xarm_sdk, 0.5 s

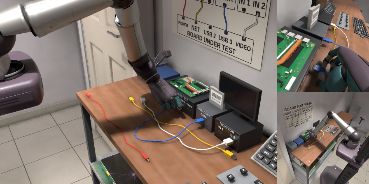R 609 -37 25, 35 -2 -93, -1 -100 2, 4, tips 19 33 107, 19 59 108, 6 45 63, -10 43 55, -22 42 50. Base. Camera 45 -872 637, 39 79 -47, 88 -47 -5
arm.set_servo_cartesian([608.5, -37.3, 25.3, 178.9, -20.8, -0.1])
arm.set_gripper_position(39)
arm.move_thumb(19.4, 32.5, 106.8)
arm.move_index(19.3, 58.6, 108.4)
arm.move_middle(6.4, 45.1, 62.9)
arm.move_ring(-10.0, 43.4, 55.4)
arm.move_little(-22.0, 41.8, 50.4)
base.move(0.0, 0.0, 0.0)

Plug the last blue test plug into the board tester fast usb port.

arm.set_servo_cartesian([616.0, -36.8, 25.4, 178.8, -20.7, 1.2])
arm.set_gripper_position(0)
arm.move_thumb(20.3, 42.6, 101.8)
arm.move_index(21.1, 47.3, 102.2)
arm.move_middle(6.5, 45.1, 63.0)
arm.move_ring(-10.2, 43.2, 55.1)
arm.move_little(-21.3, 41.0, 51.2)
base.move(0.2, 0.0, 0.0)
